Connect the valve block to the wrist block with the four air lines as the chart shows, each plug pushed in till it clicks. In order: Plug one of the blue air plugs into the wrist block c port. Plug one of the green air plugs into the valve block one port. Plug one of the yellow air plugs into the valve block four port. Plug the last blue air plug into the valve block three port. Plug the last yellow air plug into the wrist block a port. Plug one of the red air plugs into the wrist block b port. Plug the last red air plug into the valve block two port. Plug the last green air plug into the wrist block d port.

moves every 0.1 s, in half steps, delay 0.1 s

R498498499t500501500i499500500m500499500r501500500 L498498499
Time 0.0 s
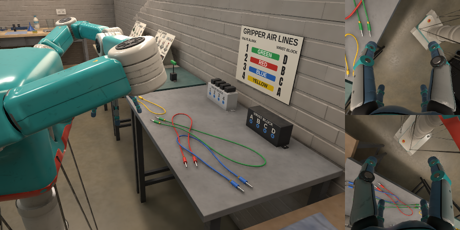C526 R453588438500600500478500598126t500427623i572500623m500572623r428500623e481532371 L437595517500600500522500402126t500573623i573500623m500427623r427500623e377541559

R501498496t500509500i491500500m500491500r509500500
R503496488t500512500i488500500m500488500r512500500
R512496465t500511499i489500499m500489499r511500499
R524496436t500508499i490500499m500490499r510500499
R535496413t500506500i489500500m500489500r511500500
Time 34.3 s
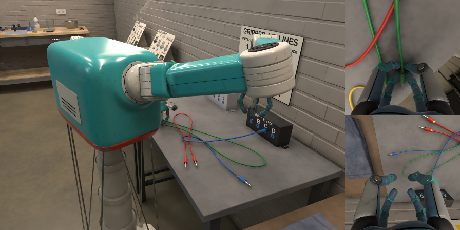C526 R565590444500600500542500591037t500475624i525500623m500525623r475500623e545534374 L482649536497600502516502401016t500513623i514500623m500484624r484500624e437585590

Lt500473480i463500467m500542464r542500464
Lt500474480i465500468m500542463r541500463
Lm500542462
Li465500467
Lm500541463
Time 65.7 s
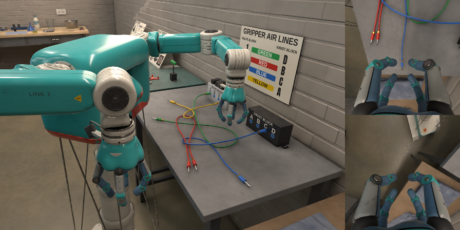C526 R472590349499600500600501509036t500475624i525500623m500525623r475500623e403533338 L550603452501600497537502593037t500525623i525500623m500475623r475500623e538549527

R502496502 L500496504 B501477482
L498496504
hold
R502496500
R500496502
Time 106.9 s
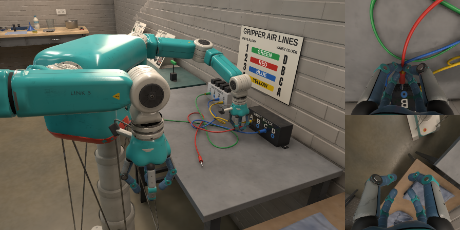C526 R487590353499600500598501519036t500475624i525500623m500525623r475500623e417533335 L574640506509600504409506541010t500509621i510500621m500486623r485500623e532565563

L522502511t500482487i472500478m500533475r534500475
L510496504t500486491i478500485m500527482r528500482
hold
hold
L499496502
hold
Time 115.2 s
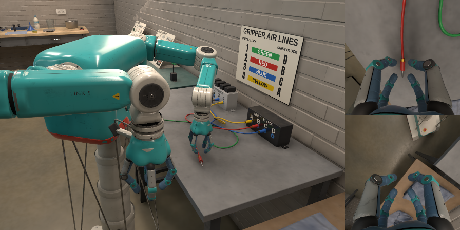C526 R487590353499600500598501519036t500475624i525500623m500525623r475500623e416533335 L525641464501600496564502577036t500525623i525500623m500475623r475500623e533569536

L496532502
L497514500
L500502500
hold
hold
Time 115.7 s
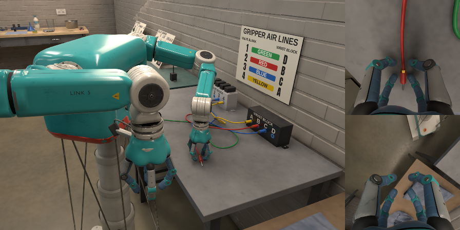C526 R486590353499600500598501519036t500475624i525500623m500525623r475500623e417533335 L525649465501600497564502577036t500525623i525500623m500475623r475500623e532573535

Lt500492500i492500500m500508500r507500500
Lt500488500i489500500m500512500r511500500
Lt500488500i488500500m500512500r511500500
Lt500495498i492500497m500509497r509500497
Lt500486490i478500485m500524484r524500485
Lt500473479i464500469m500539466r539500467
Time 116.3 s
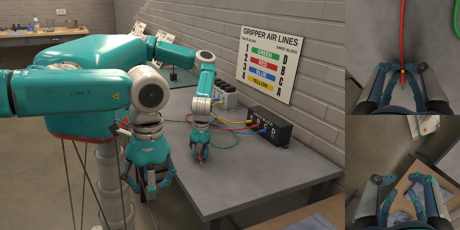C526 R486590353499600500598501519036t500475624i525500623m500525623r475500623e417533335 L525649465501600496564502577016t500513622i513500622m500484623r483500623e532574535

Lt500471478i463500466m500542461r542500462
Lt500476483i468500473m500538468r538500468
Lt500481488i474500481m500533476r533500476
L499492502t500482489i475500482m500532478r532500478
L499486502t500482488i475500481m500532477
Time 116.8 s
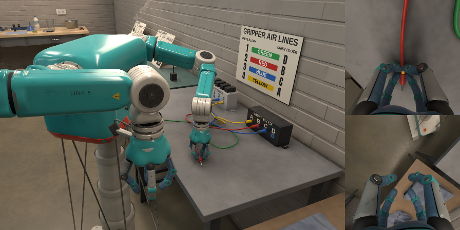C526 R486590353499600500598501519036t500475624i525500623m500525623r475500623e417533335 L525650465501600496564502577010t500509621i509500620m500486622r485500622e532574535

L500466500
L500444503500498500500
L500426516500494500500i476500481m500531477r532500478
L496416531500488500500t500483488i476500482r531500478
L498412557500476500500m500531478
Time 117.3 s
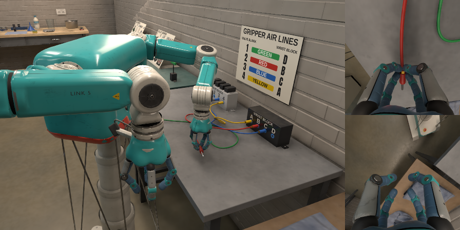C526 R487590353499600500598501519036t500475624i525500623m500525623r475500623e417533335 L525637467501600496562502579010t500509621i509500620m500486623r485500623e534568538

L499414584500464500500
L498420612500454500500t500480486i473500478m500534474r534500474e491442614
Re502498501 L496428632500446500500t500478483i470500474m500536469r537500470e474442634
L495444642499442502500t500476481i468500470m500539465r539500466
L495464642499440502500
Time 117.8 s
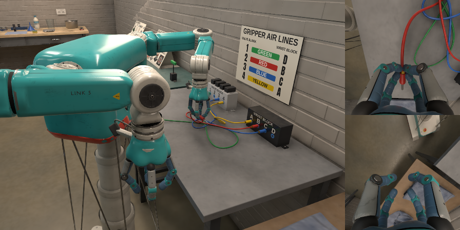C526 R487590353499600500598501519036t500475624i525500623m500525623r475500623e417533336 L525616495503600496525503597009t500509621i509500620m500486623r485500622e532553565

L495482642500440500500i468500471m500538466
L495494642501442498500t500478483i469500473m500537468r537500469
L495500642500442497500t500483488i475500481m500531477r531500477
L494506644498440499500t500484489i477500483m500530479r530500479
L496522645498440499500
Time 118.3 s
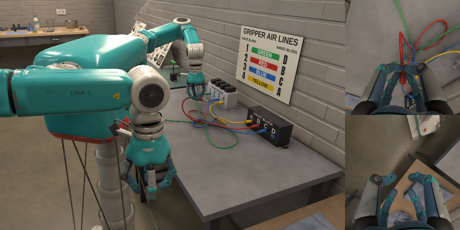C526 R487590353499600500598501519036t500475624i525500623m500525623r475500623e417533336 L525613535506600497469505595009t500509620i509500620m500486623r485500623e509545602

L496540645501440498500i476500482
L497552646501440498500m500530478
L500556649501442498500
L511558642503446497500t500482488i475500480m500532476r532500477
L527560630503450497500t500480485i472500476m500535472r535500472
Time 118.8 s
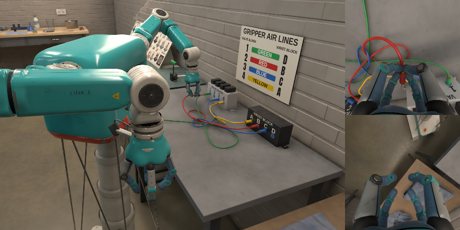C526 R486590353499600500598501519036t500475624i525500623m500525623r475500623e417533336 L525627575508600501423506563009t500509620i509500620m500486623r485500623e478536618

L540556609501462498500t500478483i469500473m500537468r537500469
L546546588501472498500t500477482i468500471m500538466r538500467
L545532561501484498500
L541520538501492498500t500478483i469500473m500537468r537500469
L531508519t500483489i475500481m500531477r531500478
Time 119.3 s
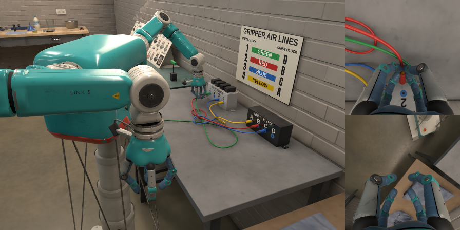C526 R486590353499600500598501519036t500475624i525500623m500525623r475500623e416533336 L537640599509600504408507540008t500508620i509500620m500486622r485500622e479540618

L519502509t500485490i477500483m500529479r529500480
L507498504
L502496501
hold
Lm500529480
Li477500483
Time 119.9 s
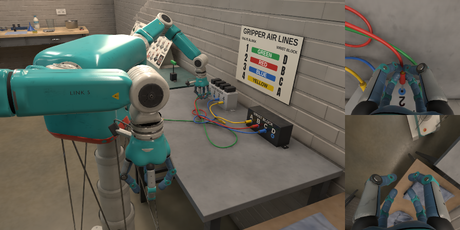C526 R486590353499600500598501519036t500475624i525500623m500525623r475500623e416533336 L541641601509599504408507539009t500509620i509500621m500486623r485500623e482542618

L502498501
L504498501
L507500501499498502500
L509500502
L510500504
L512498505499500502500
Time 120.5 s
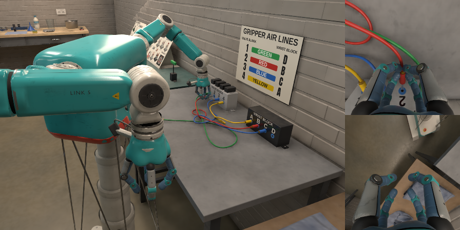C526 R486590353499600500598501519036t500475624i525500623m500525623r475500623e416533336 L543641601509600504408507538009t500509620i509500621m500486623r485500623e483543618

L512498505
L513498506
L513498506
L513496506t500484489i476500482m500531478r531500479
L513496506t500481487i473500478m500533474r533500475
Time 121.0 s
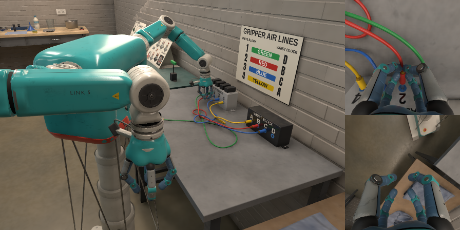C526 R486590353499600500598501519036t500475624i525500623m500525623r475500623e416533336 L546641603508600503408506538009t500509620i509500621m500486623r485500623e486545617

L515496508t500479484i470500474m500536470r536500471
L516496509t500478483i469500472m500537468r537500469
L518496507501500498500
L519496509
L523494510
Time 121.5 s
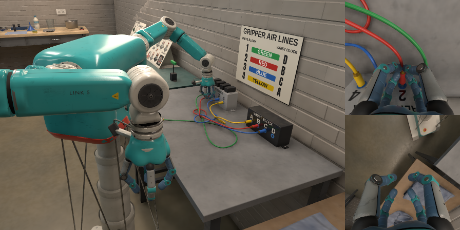C526 R486590353499600500598501519036t500475624i525500623m500525623r475500623e416533336 L549642604507600503407505538009t500508620i509500620m500487623r485500622e488546617

L526494512
L529494512
L528494511i469500473
L525494511
L526494512
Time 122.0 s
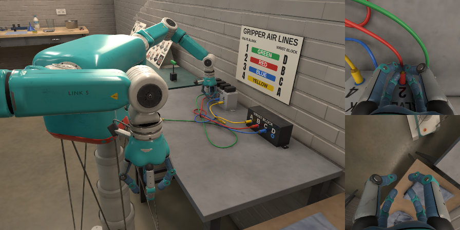C526 R486590353500600500598500519036t500475624i525500623m500525623r475500623e416533336 L552641605506600503407505538009t500508620i509500620m500487622r485500622e490548616

hold
hold
L517494507
L507494504
L500494500
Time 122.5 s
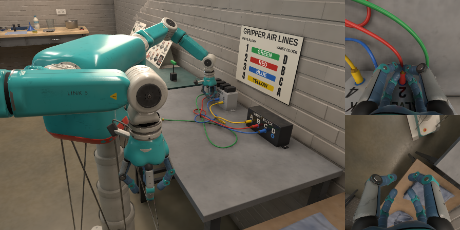C526 R486590353499600500598500519036t500475624i525500623m500525623r475500623e416533336 L551641605507600503407505538009t500508620i509500620m500487622r485500622e490548616

L493496496
L491496498
hold
Lm500537469
hold
L491496498t500479484i470500474m500536470r536500470
R497496503500498500500 L490496496t500487490i478500483m500528480r528500480
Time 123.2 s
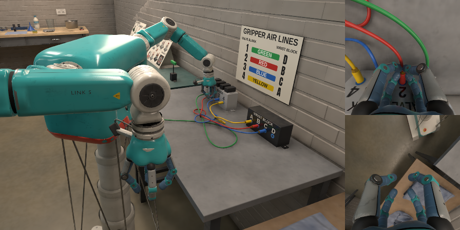C526 R487590353499600500598501519036t500475624i525500623m500525623r475500623e417533336 L551641605509600503408507538009t500508620i509500620m500486623r485500623e488547616

R499496510500494500500 L487496497t500503499i498500497m500507494r508500494
R503496527500484500500 L486496495t500515502i514500502m500491500r492500500
R509498545500472500500 L482494493t500517503i516500502m500489500r490500500
R514498566500458497500 L480484493t500516503i517500503m500489501r490500501
R520496584500448497500 L481470491t500506501i512500502m500494501r494500501
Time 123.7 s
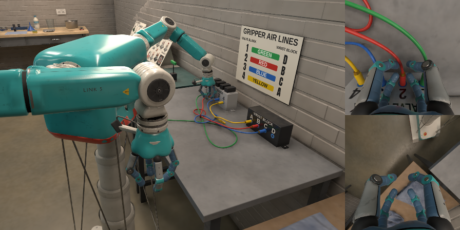C526 R488590361499600500594501535036t500475624i525500623m500525623r475500623e420533335 L549641604508600503408506538031t500523622i521500622m500478622r478500622e487546617

R523496595500442500500 L480452480499500502500t500500501i504500501m500498500r499500500
R525498599500438500500 L476432463t500498500i499500500r501500500
R528498599501436498500 L471402432499500504500i497500500m500501500
R528496599501436498500 L465380406498500506500
R527496600501438498500 L469376399496500507500
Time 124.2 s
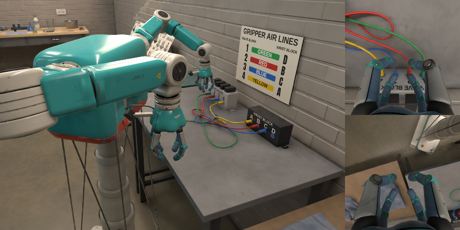C526 R496590387500600500559500581036t500475624i525500623m500525623r475500623e441536336 L542622592506600503407505538037t500525623i526500623m500475623r475500623e480538618

R525494602501438498500 L475384401496500507500
R524496600501438498500 L480390408496500507500
R524496598501438498500 L483398416498500506500
R525496599501436498500 L487426436499500504500
R527496603501436498500 L491458455499500504500
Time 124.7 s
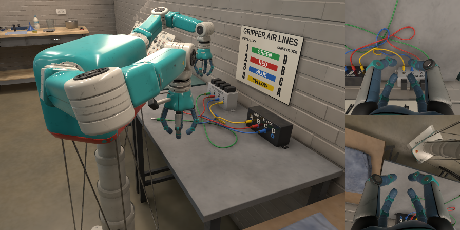C526 R504590414501600501503499600036t500475624i525500623m500525623r475500623e469540347 L536593567501600501407501538036t500525623i525500623m500475623r475500623e481534616

R528496604500438500500 L494482476
R528494604502438501500 L498494490
R528494602503438500500 L498498496499500502500
R528498599503438497500
R525512596501438498500e546510588
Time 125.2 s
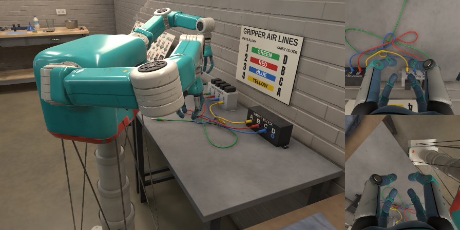C526 R512590442500600502446498584036t500475624i525500623m500525623r475500623e491542370 L535590562499600500407499537036t500525623i525500623m500475623r475500623e485534615

R523524592501440498500e537514585
R521534582501446498500
R515540571503456500500
R512536553503468500500
R508528536501478498500
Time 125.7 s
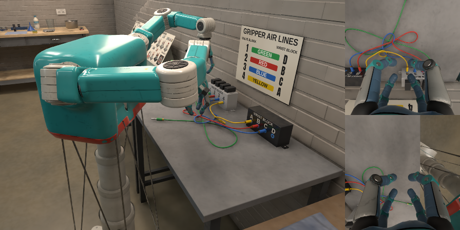C526 R519599465498600503412497548036t500475624i525500623m500525623r475500623e501548392 L535590563499600500407499537036t500525623i525500623m500475623r475500623e485535615

R503516521501486498500
R499506510
hold
hold
hold
B500500502
